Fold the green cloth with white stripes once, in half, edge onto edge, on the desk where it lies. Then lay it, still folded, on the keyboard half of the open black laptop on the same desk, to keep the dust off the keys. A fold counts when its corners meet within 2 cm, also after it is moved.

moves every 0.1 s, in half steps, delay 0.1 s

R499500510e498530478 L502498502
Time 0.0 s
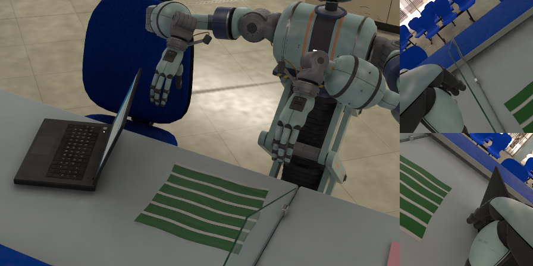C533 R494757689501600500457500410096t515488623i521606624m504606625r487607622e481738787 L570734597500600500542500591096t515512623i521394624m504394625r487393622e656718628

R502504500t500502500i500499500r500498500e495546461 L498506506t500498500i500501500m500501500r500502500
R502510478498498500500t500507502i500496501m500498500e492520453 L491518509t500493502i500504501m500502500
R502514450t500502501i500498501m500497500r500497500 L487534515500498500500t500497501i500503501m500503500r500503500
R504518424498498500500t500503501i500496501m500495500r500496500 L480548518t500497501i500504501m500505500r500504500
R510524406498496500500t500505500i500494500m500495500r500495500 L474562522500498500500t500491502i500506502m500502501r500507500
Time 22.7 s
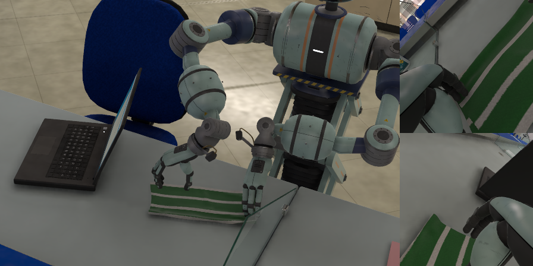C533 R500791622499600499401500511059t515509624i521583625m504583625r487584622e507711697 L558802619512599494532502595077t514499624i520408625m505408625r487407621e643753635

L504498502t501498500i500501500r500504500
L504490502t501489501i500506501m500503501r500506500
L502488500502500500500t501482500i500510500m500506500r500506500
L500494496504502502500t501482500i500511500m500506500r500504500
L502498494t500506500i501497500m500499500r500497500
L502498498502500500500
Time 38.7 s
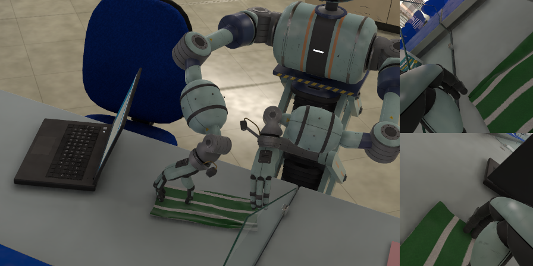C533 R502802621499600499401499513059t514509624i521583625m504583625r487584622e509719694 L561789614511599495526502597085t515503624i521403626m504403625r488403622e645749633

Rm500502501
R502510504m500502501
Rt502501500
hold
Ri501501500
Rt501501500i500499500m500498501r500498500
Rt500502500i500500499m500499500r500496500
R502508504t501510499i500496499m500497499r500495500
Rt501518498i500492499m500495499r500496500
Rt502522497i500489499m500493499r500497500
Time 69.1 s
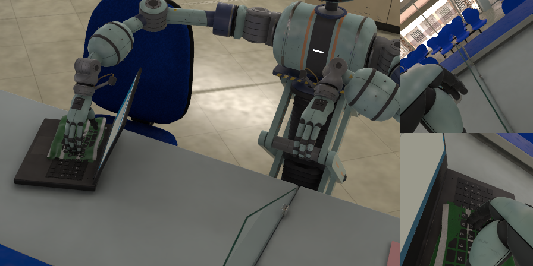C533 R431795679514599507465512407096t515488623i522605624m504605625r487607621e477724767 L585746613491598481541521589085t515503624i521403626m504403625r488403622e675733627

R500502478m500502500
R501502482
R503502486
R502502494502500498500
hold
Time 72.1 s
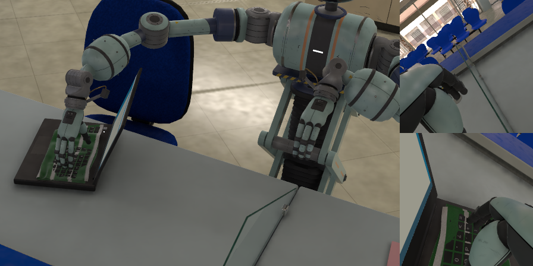C533 R429791655515599508465512407096t515488623i522605624m504607626r487607621e479726740 L585746613491598481541520589085t515503624i521403626m504403625r488403622e675733627

R501452540502500500500
R497460558504500500500
R494466578504500500500
R493468592504500500500e494488546
R492472598504500500500
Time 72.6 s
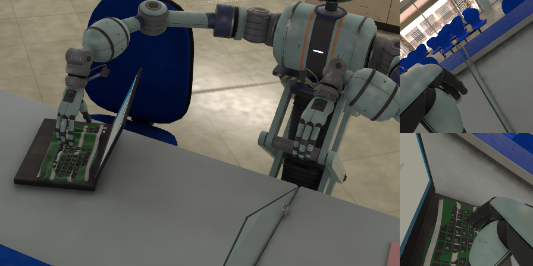C533 R428780669514598510465514407096t515488623i522605624m504606626r487607621e477721753 L585746613491598481541520589085t515503624i521403626m504403625r488403622e675733627

R494474600506498498500
R496482600506500498500
R498486598506500498500
R500488600508500497500
R500490600508500497500
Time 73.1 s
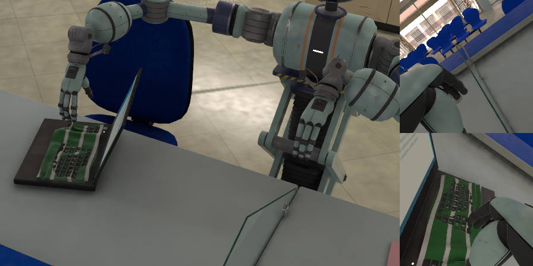C533 R426775696514598515465519408096t515488623i522605624m504606626r487607621e478721775 L585746613491598481541521589085t515503624i521403626m504403625r488403622e675733627

R500490596508500499500
R501492590508498499500
R500494570506498498500
R500496548504500498500
R502496526
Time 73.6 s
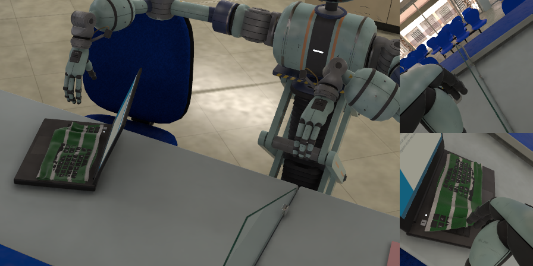C533 R425773719516596521466525409096t515488623i522605624m504606626r487607621e482725791 L585746613491598481541521589085t515503624i521403626m504403625r488403622e675733627

hold
hold
R502498500
R502500498
R501504482496498500500
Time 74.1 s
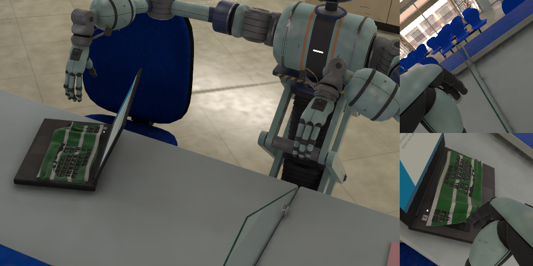C533 R425772721516596522466526410096t515488623i522605624m504606626r487607621e482726792 L585746613491598481541521589085t515503624i521403626m504403625r488403622e675733627

R501508460492496501500
R499514434488494503500
R499520416486492503500
R500524406484490503500e481480412
R500524402482490503500
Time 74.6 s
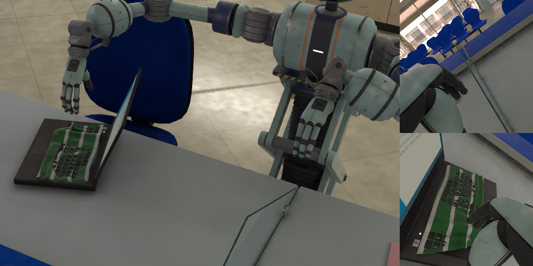C533 R424777704514598514471517406096t515488623i522605624m504606626r487607621e480724785 L585746613491598481541521589085t515503624i521403626m504403625r488403622e675733627

R498520404480490504500
R500526408482490505500
R501524416486494503500
R502520426490496501500
R504520430494496502500
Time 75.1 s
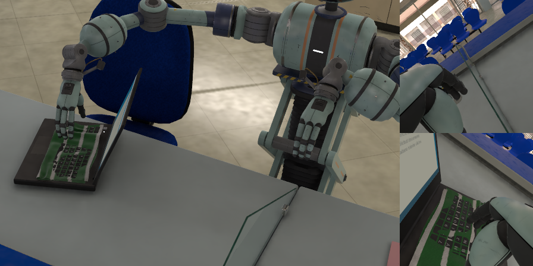C533 R423784677511599500479502402096t515488623i522605624m504606626r487607621e477723765 L585746613491598481541521589085t515503624i521403626m504403625r488403622e675733627

R505520434496496502500
R505520440496498502500
R504522452496498502500
R504524474e514524423
R506526495
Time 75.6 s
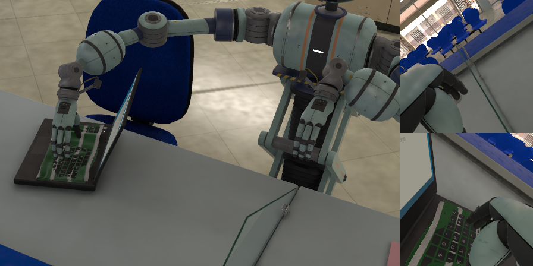C533 R423791660511599496482498402096t515488623i522605624m504606626r487607621e478728746 L585746613491598481541521589085t515503624i521403626m504403625r488403622e675733627

R506512502
hold
hold
hold
R506500504
R506508504
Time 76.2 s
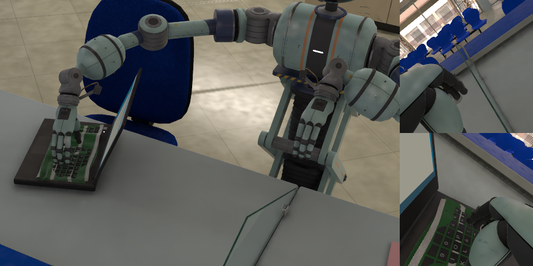C533 R423794660510599496482498402096t515488623i522605624m504606626r487607621e478729744 L585746613491598481541521589085t515503624i521403626m504403625r488403622e675734627

R506510504
hold
R506500504
hold
R508500505
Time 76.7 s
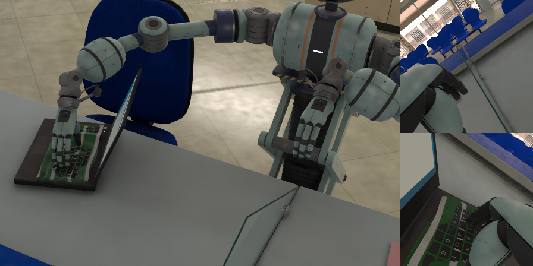C533 R423796660510599496482498402096t515488623i522605624m504606626r487607621e478731743 L585746613491598481541521589085t515503624i521403626m504403625r488403622e675734627

hold
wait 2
R506498504
R506502504
R508502505498500500500
R508502505
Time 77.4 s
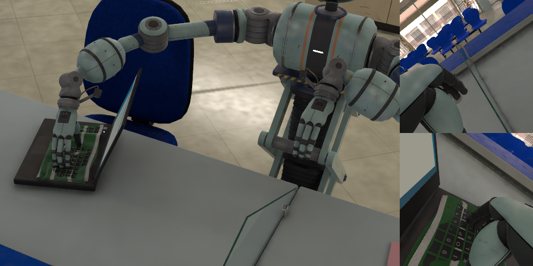C533 R423797660510599496482498402096t515488623i522605624m504606626r487607621e479731743 L585746613491598481541521589085t515503624i521403626m504403625r488403622e675734627

hold
hold
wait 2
R505500508m500500499
R505500512
R506500521
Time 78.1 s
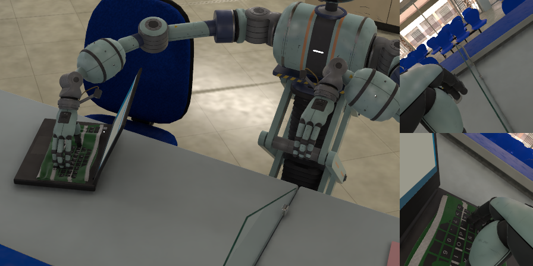C533 R424797660511599495482497402096t515488623i522605624m504607625r487607621e478731744 L585746613491598481541521589085t515503624i521403626m504403625r488403622e675734627

R506500527
R505500533500500502500m500500501
R505500537
R505502539
R505502541
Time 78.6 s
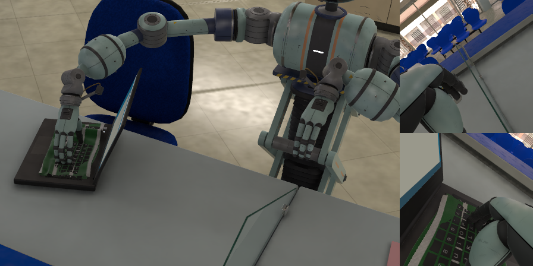C533 R424797666510599495482497402096t515488623i522605624m504607625r487607621e477730751 L585746613491598481541521589085t515503624i521403626m504403625r488403622e675734627

R505502543
R505502543m500499500
R505502541
R505502541m500498500
R505502541
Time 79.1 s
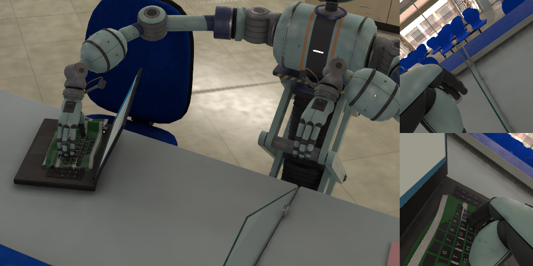C533 R424797676510599495482497402096t515488623i522605624m504607625r487607621e477729762 L585746613491598481541521589085t515503624i521403626m504403625r488403622e675734627

R505502541
R505502541
R505502539
R503504534t500499500
R503504532
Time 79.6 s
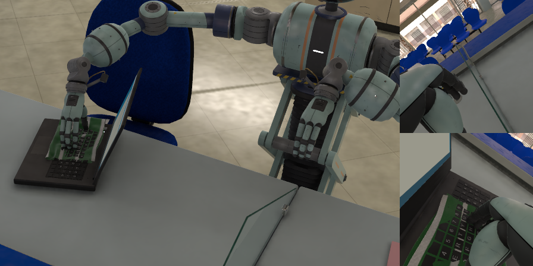C533 R425797685510599495482497402096t515488623i522605624m504606625r487607621e477729771 L585746613491598481541521589085t515503624i521403626m504403625r488403622e675734627

R506502531
R504502528
R502504520
R503504516t500501500
hold
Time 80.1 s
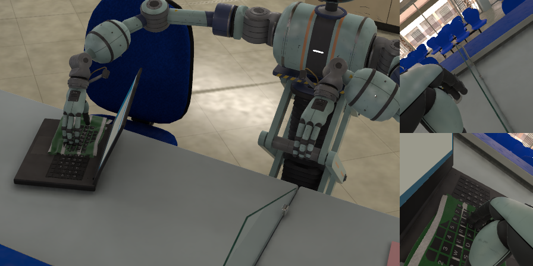C533 R425797692510599495482497402096t515487623i522605624m504606625r487607621e478729777 L585746613491598481541521589085t515503624i521403626m504403625r488403622e675734627

Rm500500501
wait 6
Rt499500500
Rt499499499m500500499
Rt499497499
Rt499496498
R504502504t499496498
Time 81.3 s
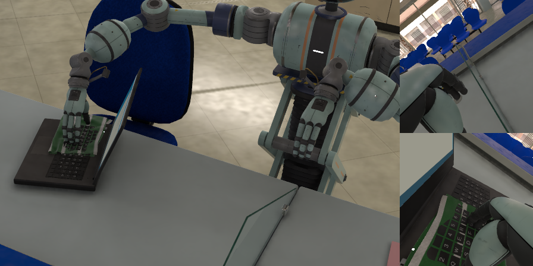C533 R425797692510599495482497402096t515486622i522605624m504606625r487607621e478729778 L585746613491598481541521589085t515503624i521403626m504403625r488403622e675734627

hold
hold
Rt500502502m500500501
R502500506t501504502
R503500512t501504502
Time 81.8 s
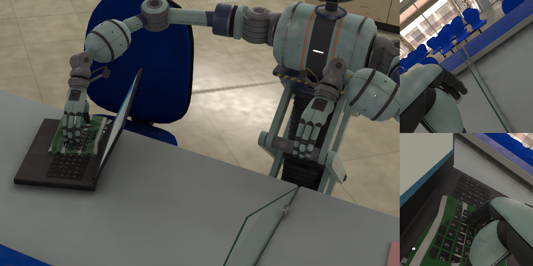C533 R425797693510599495482497402096t514484621i522605624m504607625r487607621e478729778 L585746613491598481541521589085t515503624i521403626m504403625r488403622e675734627

R503502518502500500500t501505502m499498501
R502500522504500498500
R504502526t500503501
R504502528
R504502530t500499500m500496501
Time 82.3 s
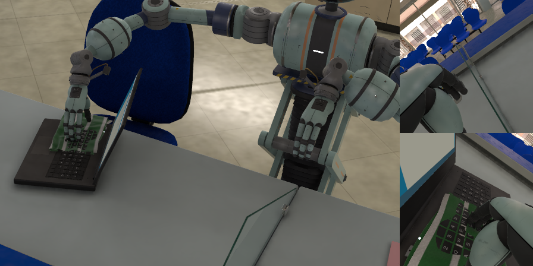C533 R426797697510599496482498402096t516490624i522605624m503609625r487607621e479729781 L585746613491598481541521589085t515503624i521403626m504403625r488403622e675734627

R504502528
R504502522m501495500
R503502518
R501502512t500499500
R502502506502500500500m500497501
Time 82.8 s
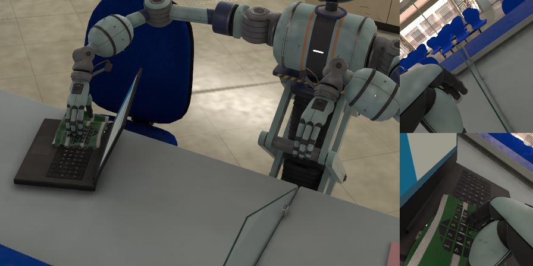C533 R426797703510599496482498402096t515488623i522605624m504606625r487607621e480729786 L585746613491598481541521589085t515503624i521403626m504403625r488403622e675734627

hold
hold
Rm499497501
hold
R502502504
hold
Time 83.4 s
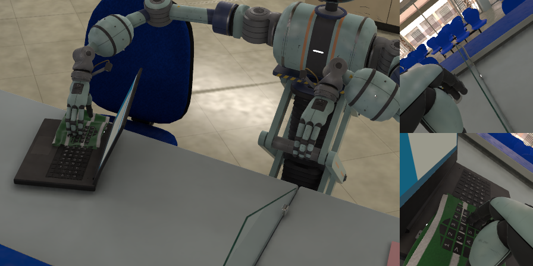C533 R426797703510599496482498402096t515488623i522605624m504606625r487607621e480728786 L585746613491598481541521589085t515503624i521403626m504403625r488403622e675734627

Rm499498501
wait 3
R500500500504500498500
R500500496506500498500
R501500490506500498500
R501500484
R500502478504500498500m500501500
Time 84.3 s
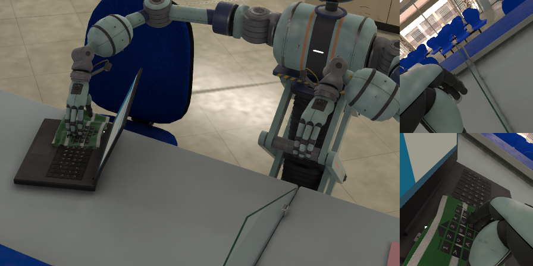C533 R426797701510599499482500402096t515488623i522605624m504604626r487607621e480728785 L585746613491598481541521589085t515503624i521403626m504403625r488403622e675734627

R500502476
R502502476m500502500
R502502476m500502500
R500502474500500500500m500502500
R500502474498500500500m500502500
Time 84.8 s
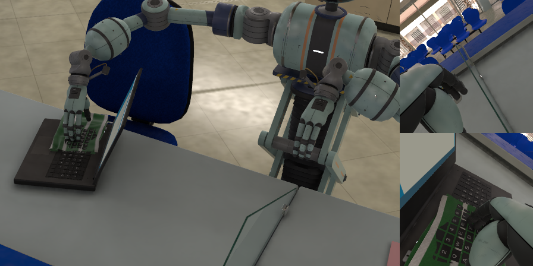C533 R426797694511599499482501402096t515488623i522605624m504605626r487607621e478729779 L585746613491598481541521589085t515503624i521403626m504403625r488403622e675734627

R500502474498500502500
R502502474496500502500m500502500
R502500476
R500498474498500500500
R500498474
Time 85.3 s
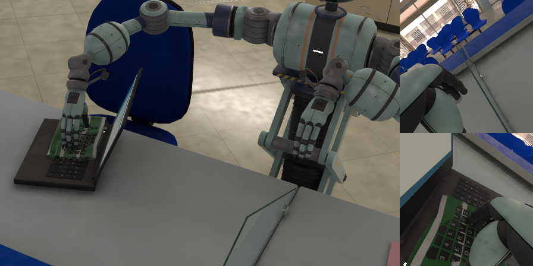C533 R425797687510599496482498402096t515487623i522605624m504607626r487607621e478730774 L585746613491598481541521589085t515503624i521403626m504403625r488403622e675734627

R500500474m500500499
R502500476
R502498476m500499500
R500498476
R502498478
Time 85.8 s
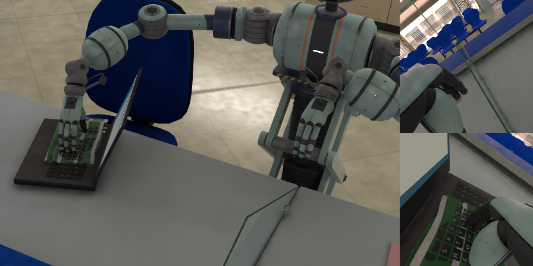C533 R424797680510599496482498402096t515487623i522605624m504607625r487607621e477731767 L585746613491598481541521589085t515503624i521403626m504403625r488403622e675734627

R503498482
R503500486
R502500494m501500500
hold
hold
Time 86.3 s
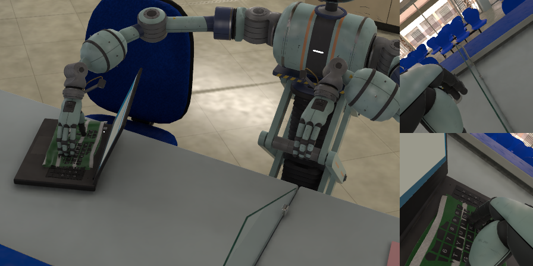C533 R424797675510599496482498402096t515487623i522605624m504606625r487607621e477731762 L585746613491598481541521589085t515503624i521403626m504403625r488403622e675734627

hold
Rt499501500
R504500500
R502500496
R503500492
R503500486m499501500
R503500482
R504498480
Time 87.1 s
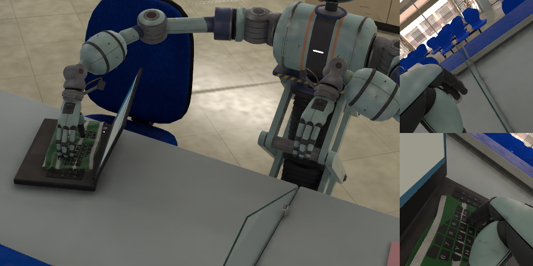C533 R424797672510599496482498402096t515488623i522605624m504606625r487607621e477732759 L585746613491598481541521589085t515503624i521403626m504403625r488403622e675734627

R502498478
R502500478
R504498478
R504498480t501500500m500499501
R504498478
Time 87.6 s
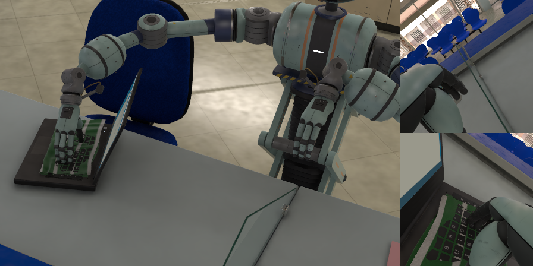C533 R424797666510599496482498402096t515488623i522605624m504607625r487607621e477732752 L585746613491598481541521589085t515503624i521403626m504403625r488403622e675734627

R504498480
R505500482
R505500486
R505498490
R507498493
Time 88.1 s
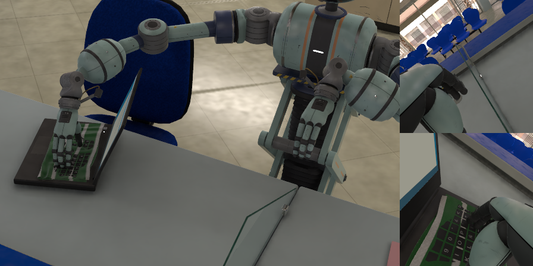C533 R424797660510599496482497402096t516488623i522605624m504606626r487607621e478734745 L585746613491598481541521589085t515503624i521403626m504403625r488403622e675734627

R506498497
R506498500
Rm500501499
hold
hold
R506498504
Rt499500500
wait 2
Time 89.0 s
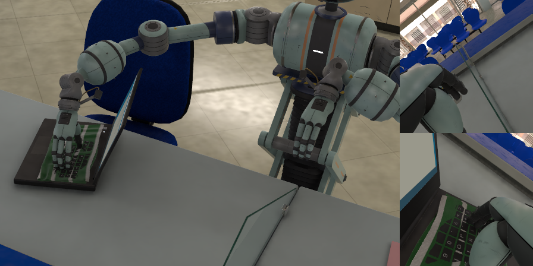C533 R424797659510599496482498402096t515488623i522605624m504607625r487607621e479734743 L585746613491598481541521589085t515503624i521403626m504403625r488403622e675734627

hold
Rm500500501
hold
Rt500501500
hold
Rt500500501
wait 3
R505480506
R505462508
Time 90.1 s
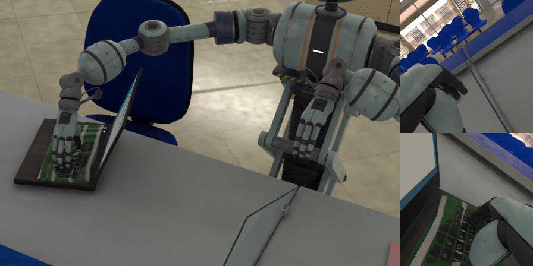C533 R424797659510599496482498402096t515488623i522605624m504607626r487607621e479734743 L585746613491598481541521589085t515503624i521403626m504403625r488403622e675734627

R505450510
R507446517
R506450529504502498500
R504458546508506499500
R504462569512510499500
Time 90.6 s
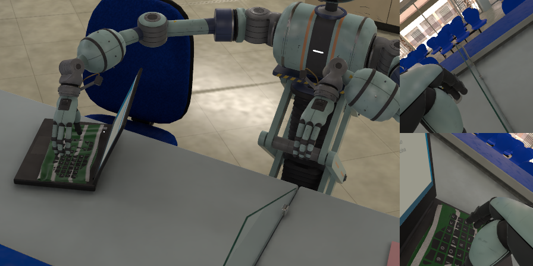C533 R424785662510599497481499402096t515488623i522605624m504607626r487607621e477728749 L585746613491598481541521589085t515503624i521403626m504403625r488403622e675734627

R505464587514510497500e499476540
R504468593516510497500
R504472595516510497500
R504480597514508497500
R502482596510506497500
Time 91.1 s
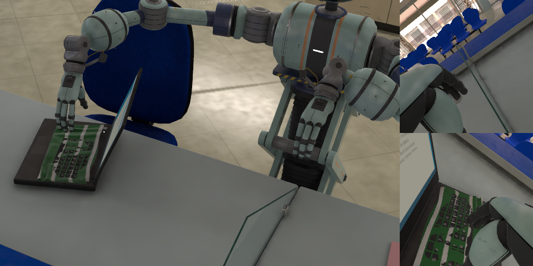C533 R424777684512599509472513405096t515488623i522605624m504607626r487607621e477723768 L585746613491598481541521589085t515503624i521403626m504403625r488403622e675733627

R502484598510504497500
R502486598510504497500
R502488595510504497500
R501490588510504497500
R500492570508504499500
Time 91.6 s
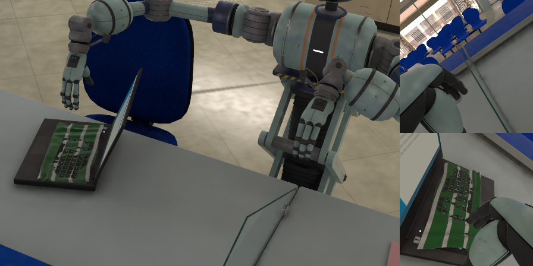C533 R425773711515597518468522408096t515488623i522605624m504607626r487607621e480724786 L585746613491598481541521589085t515503624i521403626m504403625r488403622e675733627

R502492548
R502496526502500498500
hold
R502498500
hold
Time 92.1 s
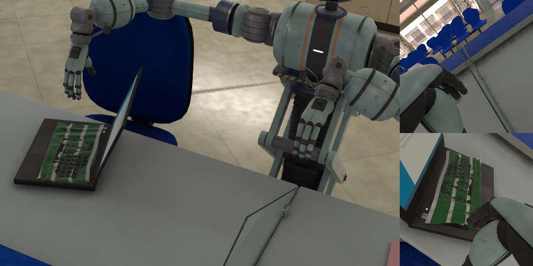C533 R424772722516596522466526410096t515488623i522605624m504607626r487607621e482726793 L585746613491598481541521589085t515503624i521403626m504403625r488403622e675733627

hold
hold
hold
hold
hold
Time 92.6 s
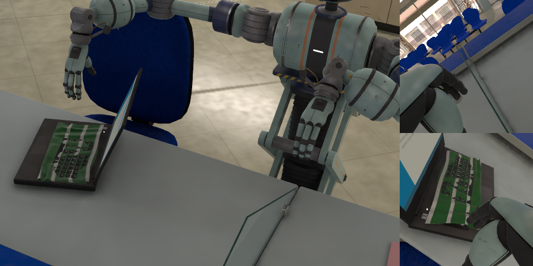C533 R424772722516596522466526410096t515488623i522605624m504607626r487607621e482725792 L585746613491598481541521589085t515503624i521403626m504403625r488403622e675733627

hold
hold
hold
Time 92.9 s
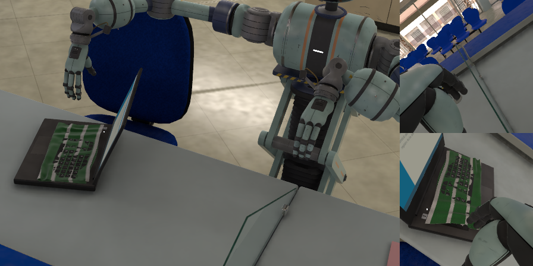C533 R424772722516596522466526410096t515488623i522605624m504607626r487607621e482725792 L585746613491598481541521589085t515503624i521403626m504403625r488403622e675733627

hold
hold
hold
hold
hold
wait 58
done
